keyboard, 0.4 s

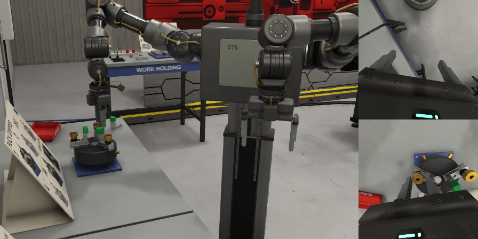R -295 507 1417, 0 100 0, 52 0 -85, 33. L 234 395 952, 0 100 0, 97 0 -25, 110. Base. Camera 651, 0 33 94, 100 -1 0

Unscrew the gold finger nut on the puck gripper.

R> x33
